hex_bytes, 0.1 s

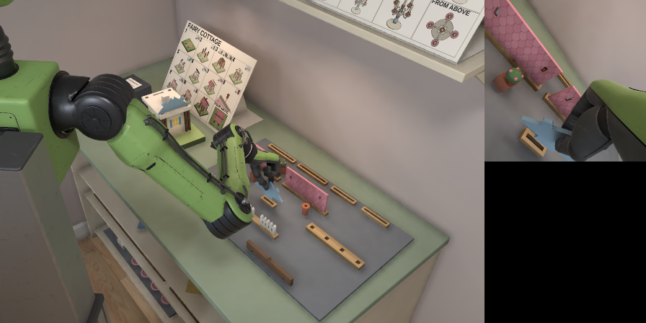R 86 952 1032, 23 94 -26, 76 0 66, 0, tips 15 38 124, 16 54 125, 7 44 63, -10 43 56. Base. Camera 1859, 1 64 77, 100 -1 0

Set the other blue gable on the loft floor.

7FD7FF7D2800800800FFF800800800800800800800800800800800800800800800
